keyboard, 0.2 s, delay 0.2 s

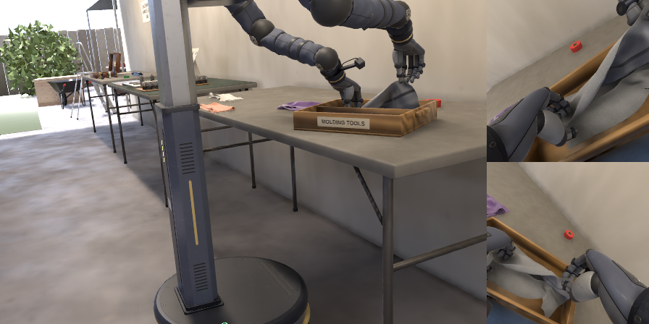R 472 149 1439, -2 100 9, 64 -5 76, 0, tips 16 44 121, 21 58 124, 4 58 124, -12 56 122, -27 57 109. L 349 258 1549, 10 99 1, -64 7 -76, 26, tips 15 -26 124, 21 -67 125, 4 -67 125, -12 -68 122, -27 -70 109. Base. Camera 1086, -2 25 97, 100 8 0

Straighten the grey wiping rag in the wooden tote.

L> d1 f1 w1 l1 x11 thumb 0 -2 0 index 0 5 0 middle 0 4 0 ring 0 1 0
